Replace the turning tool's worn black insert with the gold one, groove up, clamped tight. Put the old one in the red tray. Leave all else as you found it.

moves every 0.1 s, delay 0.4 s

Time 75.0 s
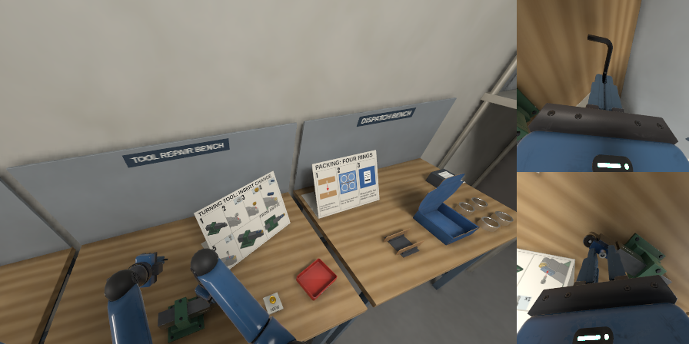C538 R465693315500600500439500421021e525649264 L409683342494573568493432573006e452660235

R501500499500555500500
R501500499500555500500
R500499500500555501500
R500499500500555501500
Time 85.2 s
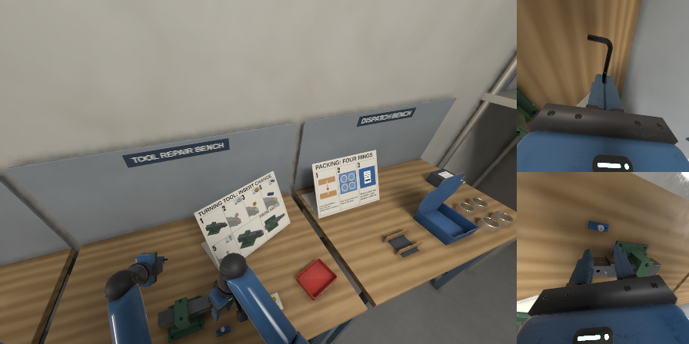C538 R471693305471594480417465457038e539655257 L409683342494573568493432573006e452660235

R498498512474543501500
R499498512473542501500
R499498512472541500500
R499498511473537500500
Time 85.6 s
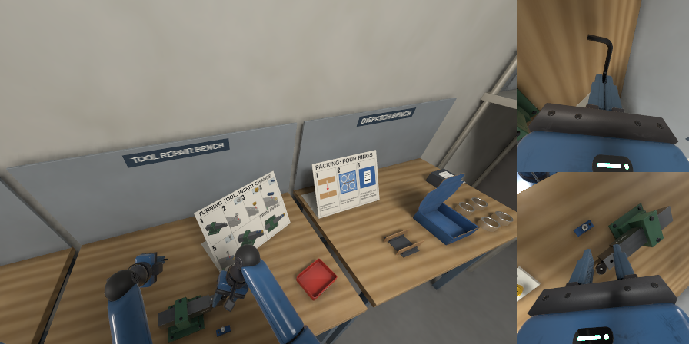C538 R471692309456587476411461522038e542655259 L409683342494573568493432573006e452660235

R499498509477530501500
R500498506485519501500
R500499502494508500500
R500500500499502500500
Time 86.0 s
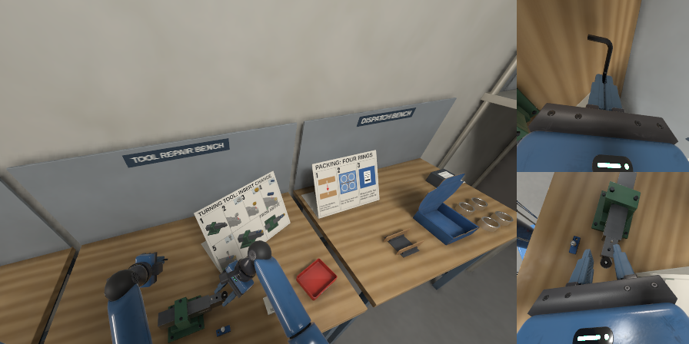C538 R470691315438575475450488586038e544655260 L409683342494573568493432573006e452660235

hold
hold
R500499500
hold
